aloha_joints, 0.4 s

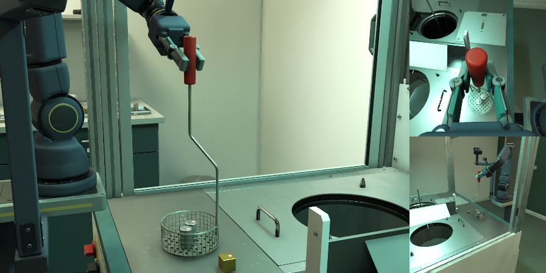R joints -15 -9 17 126 -51 92 -57, 356 -50 376, 15 -85 -50, -98 -17 1, 22. Camera 107 -867 425, 31 92 -22, 95 -32 0
[-0.266, -0.159, 0.296, 2.198, -0.890, 1.613, -0.990, 0.22]

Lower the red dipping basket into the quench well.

[-0.260, -0.182, 0.288, 2.119, -0.902, 1.665, -1.075, 0.00]
